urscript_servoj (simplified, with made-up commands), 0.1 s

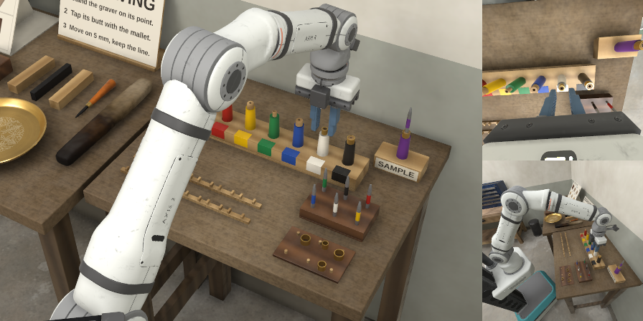R joints 43 36 78 0 66 -8, 511 -421 112, 0 0 -100, -58 -82 0, 24. Torso joints 380. Base. Camera -566 -135 1039, 73 -8 -68, -12 -99 -1
servoj([0.7512, 0.6259, 1.3667, -0.0013, 1.1534, -0.1326])
rq_move(198)
set_torso([0.380])
set_base([0.000, 0.000, 0.0000])

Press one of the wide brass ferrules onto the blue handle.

servoj([0.7699, 0.5246, 1.4780, -0.0020, 1.1434, -0.2645])
set_base([0.000, 0.000, -0.0004])
